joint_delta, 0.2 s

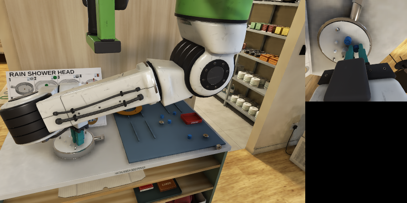R joints -82 74 106 90 -73 -75 49, 714 250 901, 0 0 -100, -88 -48 0, 18. Torso joints 534. Base. Camera -5 287 1463, 78 -41 -47, -43 -90 7

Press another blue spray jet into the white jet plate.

R500507503503495503498491 T499 B500500500
